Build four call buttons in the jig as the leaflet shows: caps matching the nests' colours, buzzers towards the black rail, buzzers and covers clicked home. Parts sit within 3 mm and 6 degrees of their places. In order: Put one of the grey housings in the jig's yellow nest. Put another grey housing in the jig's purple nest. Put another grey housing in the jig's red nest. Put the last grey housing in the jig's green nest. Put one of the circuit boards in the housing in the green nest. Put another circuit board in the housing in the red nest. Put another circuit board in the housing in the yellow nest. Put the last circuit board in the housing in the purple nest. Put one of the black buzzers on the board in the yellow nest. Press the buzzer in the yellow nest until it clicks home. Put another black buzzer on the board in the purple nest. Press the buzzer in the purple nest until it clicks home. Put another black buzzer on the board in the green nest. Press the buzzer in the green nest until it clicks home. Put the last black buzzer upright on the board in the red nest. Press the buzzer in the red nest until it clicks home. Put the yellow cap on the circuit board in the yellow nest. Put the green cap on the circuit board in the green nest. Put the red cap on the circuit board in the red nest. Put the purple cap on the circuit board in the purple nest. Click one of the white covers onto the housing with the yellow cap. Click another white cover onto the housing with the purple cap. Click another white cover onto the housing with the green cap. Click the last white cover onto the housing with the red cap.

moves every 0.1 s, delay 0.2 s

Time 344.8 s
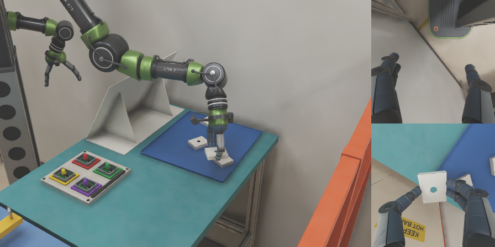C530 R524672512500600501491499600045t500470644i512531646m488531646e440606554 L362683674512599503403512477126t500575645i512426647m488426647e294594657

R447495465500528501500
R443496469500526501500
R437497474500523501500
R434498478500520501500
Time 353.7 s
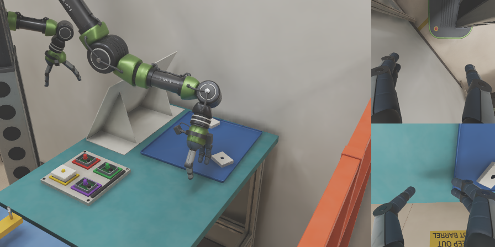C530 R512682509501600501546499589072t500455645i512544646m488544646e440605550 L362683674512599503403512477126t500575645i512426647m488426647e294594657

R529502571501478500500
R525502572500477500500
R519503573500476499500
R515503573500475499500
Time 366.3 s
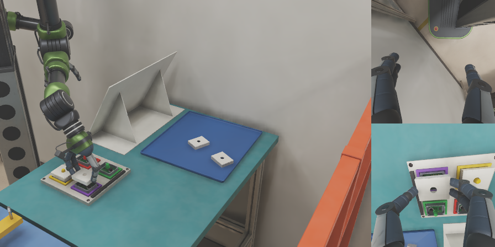C530 R421687504500600500416500554059t500462645i512538647m488538646e385616595 L362683674512599503403512477126t500575645i512426647m488426647e294594657

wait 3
R500502499499500501500
R500504499
R500507499
R500509499500500501500
R500511500
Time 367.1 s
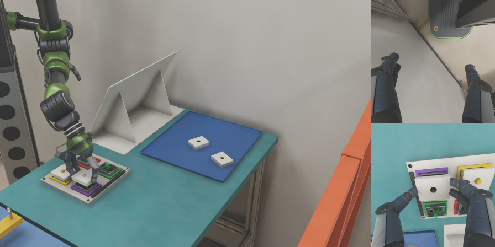C530 R421688503500600500416500554059t500462645i512538647m488538646e385616595 L362683674512599503403512477126t500575645i512426647m488426647e294594657

R500512500
R500513500
R500514500
R500510500
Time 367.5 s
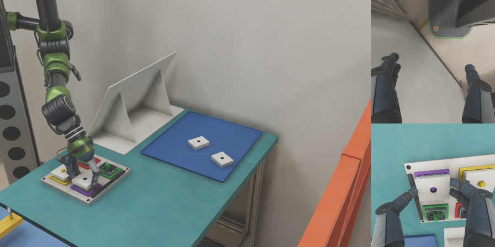C530 R421691503499600500416499554059t500462645i512538647m488538646e385616594 L362683674512599503403512477126t500575645i512426647m488426647e294594657

hold
R500505501
hold
hold
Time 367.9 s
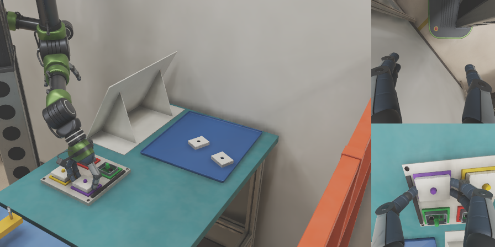C530 R421694503499600500416499554059t500462645i512538647m488538646e385616593 L362683674512599503403512477126t500575645i512426647m488426647e294594657

Rt500511499i500490499m500490499
Rt500499500i500499500m500499500
R500504501t500498500i500501500m500501500
Rt500498500i500503500m500503500
Rt500497500i500504500m500504500
Rt500495500i500505500m500505500
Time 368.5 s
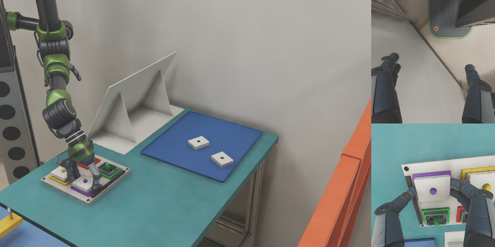C530 R421695503499600500416499554062t500460645i512539647m488539646e385616593 L362683674512599503403512477126t500575645i512426647m488426647e294594657

Ri500503500m500503500
Rt500495500
Rt500496501
Rt500499500
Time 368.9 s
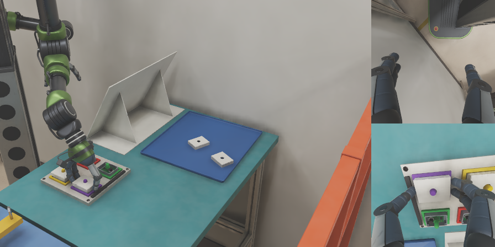C530 R421695503499600500416499554069t500458645i512544647m488544646e385616593 L362683674512599503403512477126t500575645i512426647m488426647e294594657

R500499500
R500498500t500501500
R500494500
R500488500
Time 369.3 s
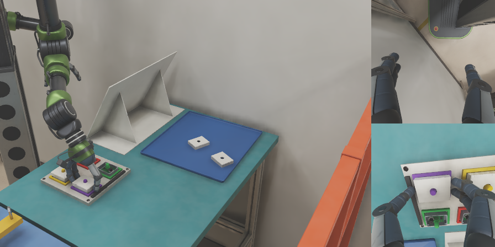C530 R421695503499600500416499554073t500454645i512544647m488544646e385616593 L362683674512599503403512477126t500575645i512426647m488426647e294594657

R500486500
hold
R500495500
hold
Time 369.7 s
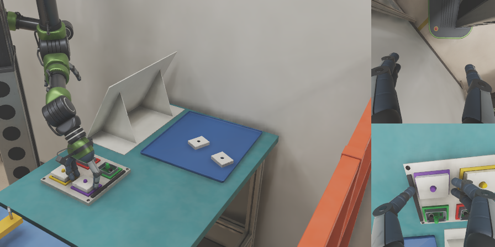C530 R421691503499600500416499554072t500455645i512544647m488544646e385616594 L362683674512599503403512477126t500575645i512426647m488426647e294594657

hold
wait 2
R502493500t500504500i500496500m500496500
R505486500500498500500t500505500i500495500m500495500
R518481499500491500500t500505500i500495500m500495500
